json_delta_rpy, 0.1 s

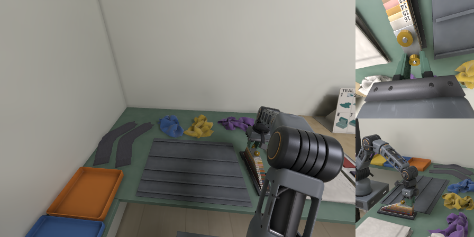R 545 -163 103, 0 0 -100, 3 100 0, 24. Base. Camera 27 176 628, 80 9 -60, 11 -99 0

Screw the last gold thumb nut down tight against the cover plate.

{"arm": {"grip": 0.40}}
